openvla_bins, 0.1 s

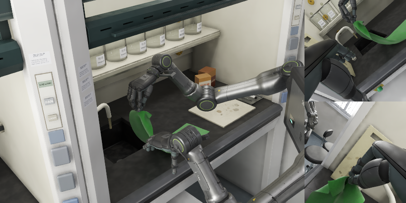R -60 30 1612, -20 96 22, -66 3 -75, 0, tips 18 45 150, 24 60 149, 4 59 149, -15 58 145, -33 60 130. L 48 216 1360, -9 76 64, 51 59 -63, 114, tips 18 13 147, 25 -124 148, 5 -125 149, -15 -125 145, -33 -123 122. Camera 1117, -5 -88 -47

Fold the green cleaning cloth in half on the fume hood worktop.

123 139 127 127 129 131 0 128 128 128 128 128 128 128 128 128 128 128 128 128 128 128 128 128 128 128 128 128 255 128 128 128 128 128 128 128 128 128 128 128 128 128 128 128
